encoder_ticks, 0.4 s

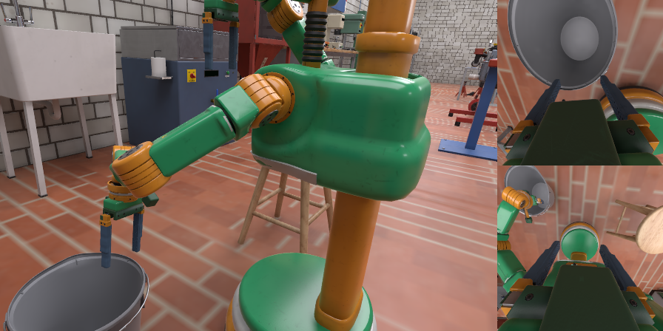R joints 145 -7 -94 49 -38 115 -114, 278 22 765, 0 0 -100, 0 -100 0, 80. L joints 41 53 -58 91 54 -88 43, 343 299 344, -4 18 -98, 18 -97 -19, 80. Torso joints 359. Camera -214 631 796, 51 -78 -35, -83 -56 4
3703,1970,974,2607,1614,3359,752,80,2509,2649,1387,3082,2666,1043,2542,80,359

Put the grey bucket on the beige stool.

3703,1968,974,2605,1614,3360,752,80,2552,2500,1240,3073,2476,1085,2593,80,359
